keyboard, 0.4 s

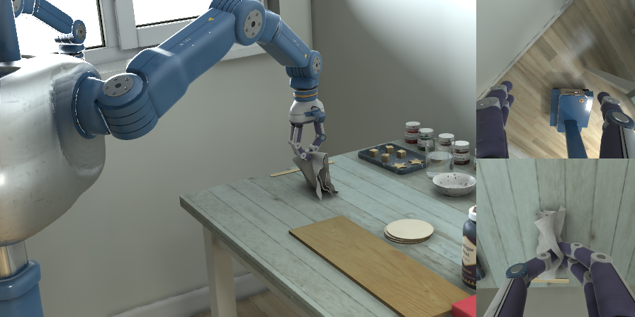R 131 656 1805, 1 100 1, -89 2 -45, 0, tips 0 -4 145, 12 11 144, -12 8 147. L -484 572 2032, 0 100 0, 95 0 -31, 126, tips 0 75 145, 12 -74 147, -12 -74 147. Camera 759, -3 34 94, 100 8 0

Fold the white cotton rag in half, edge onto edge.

R> a55 f23 s27
